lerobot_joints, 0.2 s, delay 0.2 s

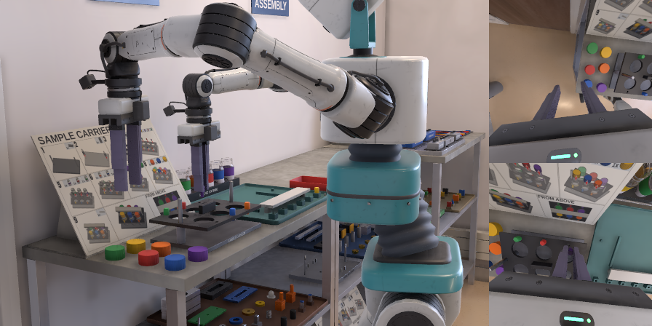R joints 98 28 -97 91 97 -87 77, 489 -117 103, -1 0 -100, -26 -97 1, 12. L joints 127 45 -123 90 115 -86 36, 495 290 197, 0 0 -100, 0 -100 0, 53. Torso joints 357. Base. Camera -61 1422 446, 27 -95 -17, -96 -27 -2
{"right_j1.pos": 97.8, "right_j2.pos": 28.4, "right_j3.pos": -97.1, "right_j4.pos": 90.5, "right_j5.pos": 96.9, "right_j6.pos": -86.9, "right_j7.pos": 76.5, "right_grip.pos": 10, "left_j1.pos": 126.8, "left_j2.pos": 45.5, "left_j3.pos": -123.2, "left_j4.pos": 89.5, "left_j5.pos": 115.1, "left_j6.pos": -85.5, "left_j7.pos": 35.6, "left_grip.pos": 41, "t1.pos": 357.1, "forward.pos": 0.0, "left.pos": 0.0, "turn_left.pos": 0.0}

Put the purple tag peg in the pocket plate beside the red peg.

{"right_j1.pos": 96.6, "right_j2.pos": 27.2, "right_j3.pos": -97.3, "right_j4.pos": 89.1, "right_j5.pos": 95.8, "right_j6.pos": -85.7, "right_j7.pos": 76.2, "right_grip.pos": 0, "left_j1.pos": 126.8, "left_j2.pos": 45.5, "left_j3.pos": -123.1, "left_j4.pos": 89.5, "left_j5.pos": 115.1, "left_j6.pos": -85.5, "left_j7.pos": 35.6, "left_grip.pos": 41, "t1.pos": 357.2, "forward.pos": 0.0, "left.pos": 0.0, "turn_left.pos": 0.0}
